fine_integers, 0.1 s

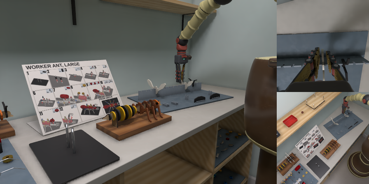R 795 27 97, 0 0 -100, 17 -98 0, 20. Base. Camera -431 849 338, 90 -36 -23, -37 -93 0
79493,2717,9668,31268,2737,-21,2001,0,0,0

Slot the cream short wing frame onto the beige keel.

79511,2731,9573,31272,2737,-8,1,-1,7,3
